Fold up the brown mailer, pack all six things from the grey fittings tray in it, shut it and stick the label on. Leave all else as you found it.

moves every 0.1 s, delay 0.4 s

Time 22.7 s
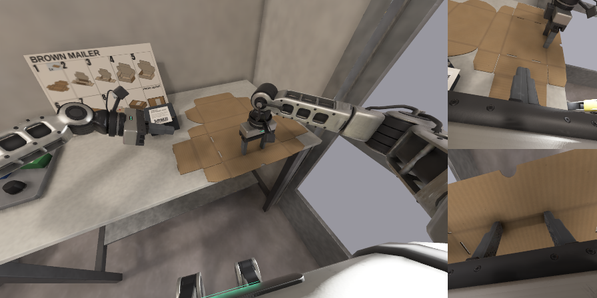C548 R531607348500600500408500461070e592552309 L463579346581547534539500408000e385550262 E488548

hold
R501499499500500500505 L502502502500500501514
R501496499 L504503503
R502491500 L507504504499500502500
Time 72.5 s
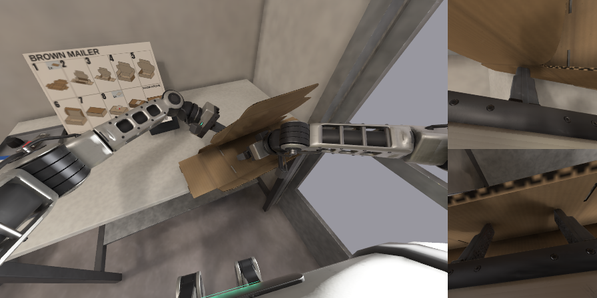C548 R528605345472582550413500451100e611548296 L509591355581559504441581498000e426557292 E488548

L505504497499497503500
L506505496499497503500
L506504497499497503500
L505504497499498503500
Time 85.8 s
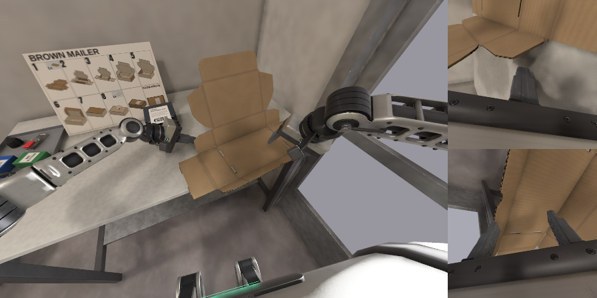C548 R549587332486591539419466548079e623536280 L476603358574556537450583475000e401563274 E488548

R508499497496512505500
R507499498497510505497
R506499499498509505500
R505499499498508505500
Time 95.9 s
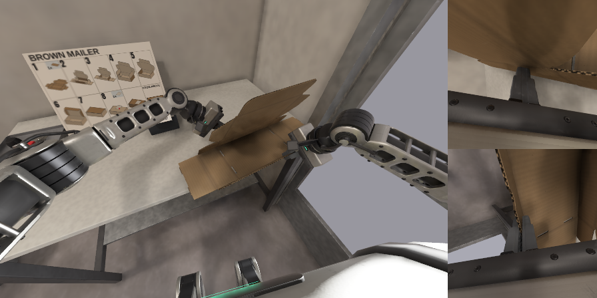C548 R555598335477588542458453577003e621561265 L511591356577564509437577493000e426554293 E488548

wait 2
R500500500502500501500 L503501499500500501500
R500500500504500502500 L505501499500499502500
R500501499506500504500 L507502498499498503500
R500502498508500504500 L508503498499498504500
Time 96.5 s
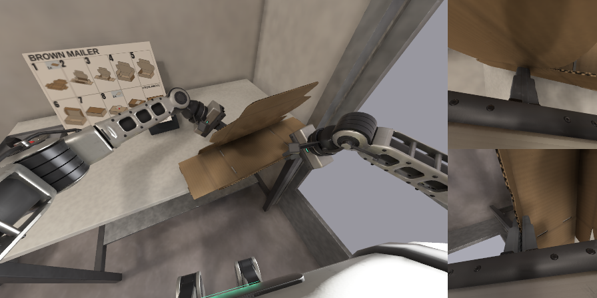C548 R555599334477588542458452577003e622561264 L511591356576564509436577493000e426554293 E488548

R500502498509500505500 L509503498499498505500
R501502498510499506500 L510503499499497506500
R501503498510499506500 L511504499499497506500
R500503498510500506500 L511504498500497506500
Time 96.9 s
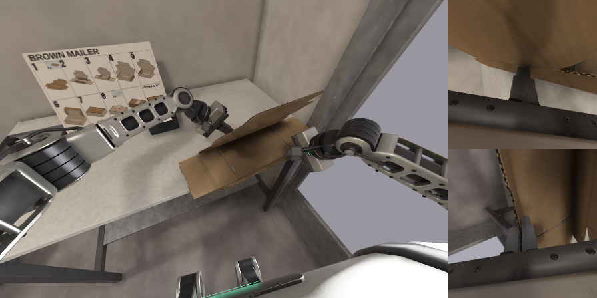C548 R556599334474583550461444573003e623561258 L514592355573568510433574490000e427553294 E488548

R500503498510500506500 L510504498499497506500
R500503498509500505500 L510505498499497505500
R499503499508499505500 L510506498499497504500
R498503499508499505500 L510507498498498504500
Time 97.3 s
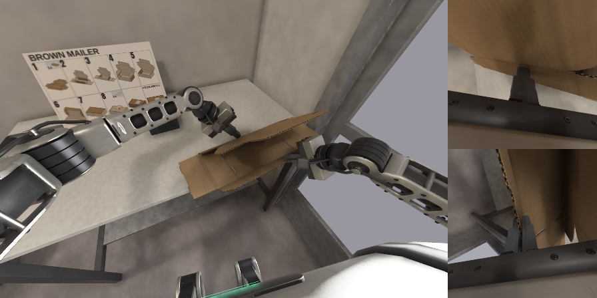C548 R556600333467572561465431563003e621565245 L517594355566574513427567487000e431550296 E488548

R498503500508499505500 L511508497498498504500
R497503500507499505500 L512509497498498504500
R497503500507499505500 L512511496498498504500
R497503500508499505500 L513512495498498504500
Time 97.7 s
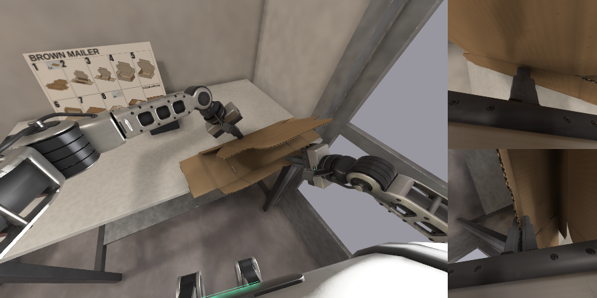C548 R557601332463561570471421554003e618568235 L519595355559579514423561483000e435547298 E488548

R497504500508499505500 L514514495498498503500
R497504500508499505500 L515515494497498503500
R496504501507498504500e494504491 L515516494497498503500
R496503501506498504500 L517517494497499503500
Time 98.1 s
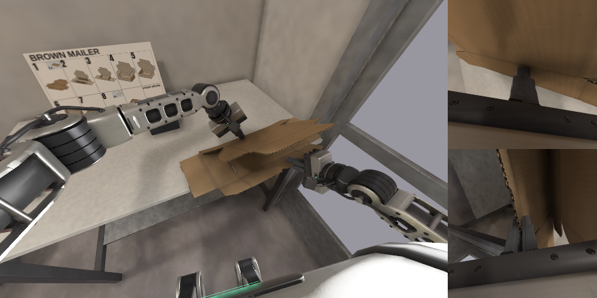C548 R558602332460551576476414545003e616569228 L521595355553583516419555478000e438544299 E488548

R496503501506498504500 L518518493497499502500
R495503502505499503500e496505497 L517519493497499502500
R494502503504498502500 L515520493
R495502504503498502500e496507500 L516520493497501500500
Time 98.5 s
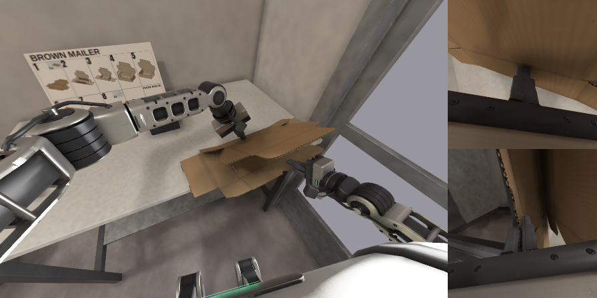C548 R558603331458541581480409536003e614570223 L522596356547587517417550474000e442543300 E488548

hold
L515519494498501499500
hold
L515518494
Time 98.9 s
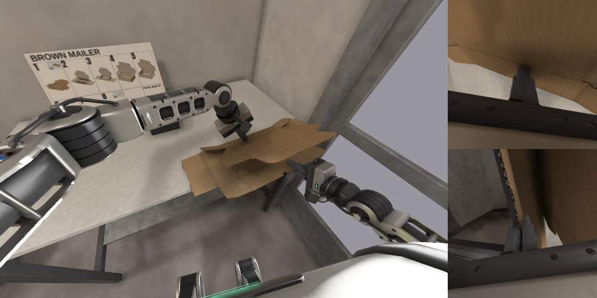C548 R559603331456536583483407531003e613570222 L523597356544588517416547472000e444542300 E488548

hold
hold
hold
hold
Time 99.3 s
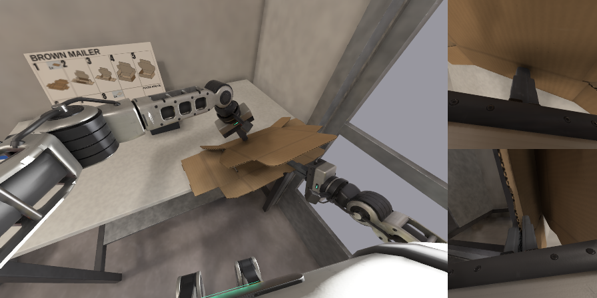C548 R559603331456535583483406531003e612571221 L523597355543589517416546472000e445542300 E488548

hold
hold
hold
hold
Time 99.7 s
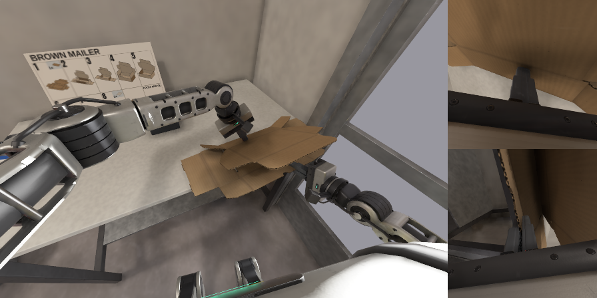C548 R559603331456535583483406531003e612571221 L523597355543589517416546472000e445542300 E488548

hold
hold
R494501504
hold
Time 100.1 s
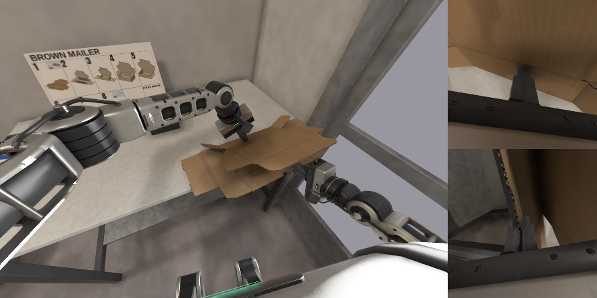C548 R559603331456535583483406531003e612571221 L523597355543589517416546472000e445542300 E488548

hold
hold
hold
hold
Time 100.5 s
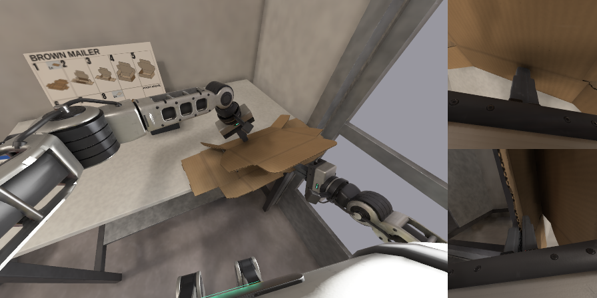C548 R559603331456535583483406531003e612571221 L523598355543589516416546472000e445542300 E488548

hold
hold
hold
hold
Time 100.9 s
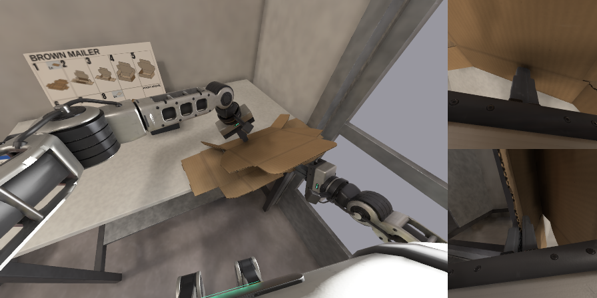C548 R559603331456535583483406531003e612571221 L523598355543589516416546472000e445542300 E488548

hold
hold
hold
hold
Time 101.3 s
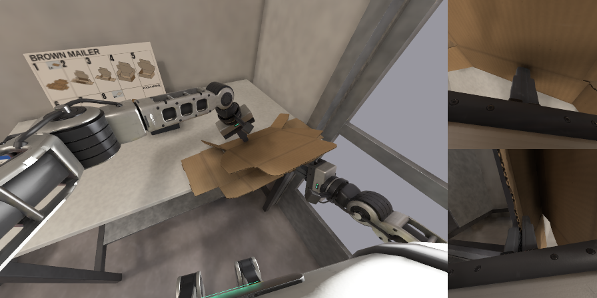C548 R559603331456535583483406531003e612571221 L523598355543589516416546472000e445542300 E488548

hold
hold
hold
hold
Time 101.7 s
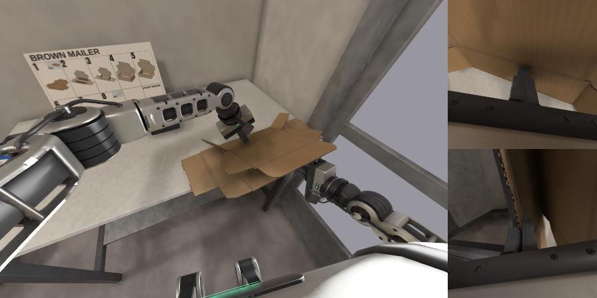C548 R559603331456535583483406531003e612571221 L524598355543589516416546472000e445542300 E488548

hold
hold
hold
hold
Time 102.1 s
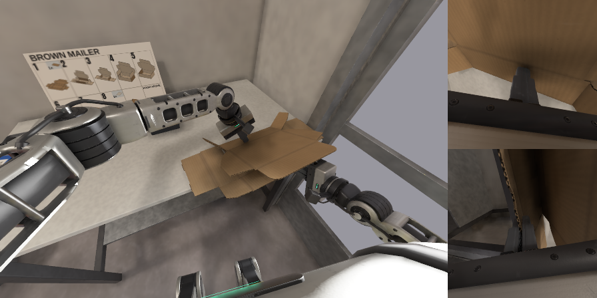C548 R559603331456535583483406531003e612571221 L524599355543589516416546472000e445543300 E488548

hold
hold
hold
hold
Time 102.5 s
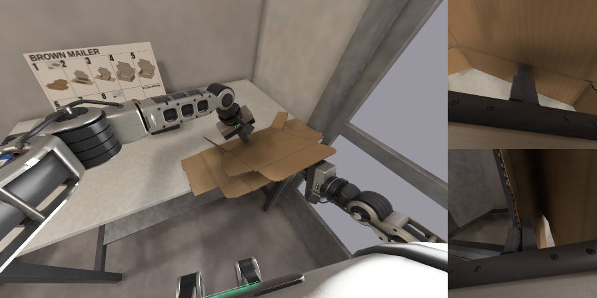C548 R559603331456535583483406531003e612571221 L524599354543589516416546472000e445543300 E488548

hold
hold
hold
hold
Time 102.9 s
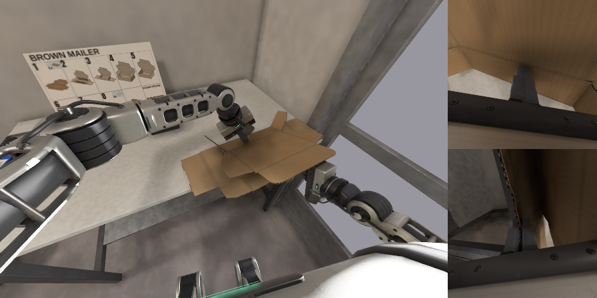C548 R559603331456535583483406531003e612571221 L524599354543589516416546472000e446543300 E488548

hold
hold
hold
hold
